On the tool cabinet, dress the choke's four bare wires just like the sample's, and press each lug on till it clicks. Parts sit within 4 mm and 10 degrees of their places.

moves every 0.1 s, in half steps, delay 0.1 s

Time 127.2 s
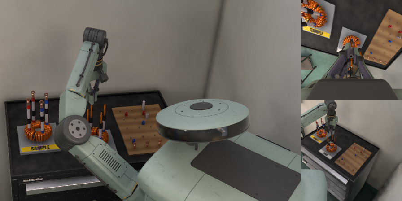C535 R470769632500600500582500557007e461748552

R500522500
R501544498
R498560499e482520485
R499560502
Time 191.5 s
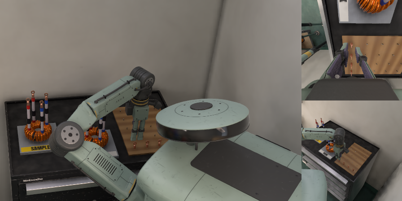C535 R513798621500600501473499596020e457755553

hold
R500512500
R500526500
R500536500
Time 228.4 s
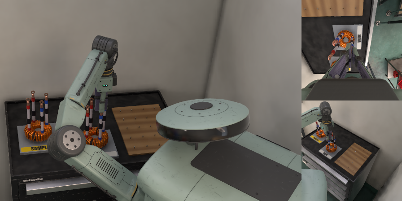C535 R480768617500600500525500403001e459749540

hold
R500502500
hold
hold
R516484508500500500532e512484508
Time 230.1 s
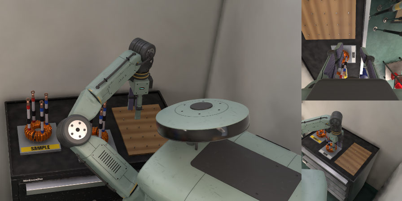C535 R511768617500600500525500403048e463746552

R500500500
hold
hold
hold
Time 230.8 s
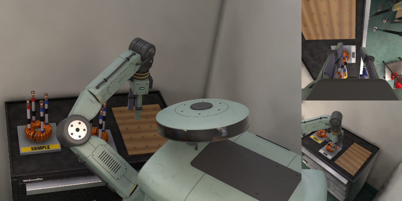C535 R511768617500600500525500403048e463746552

done
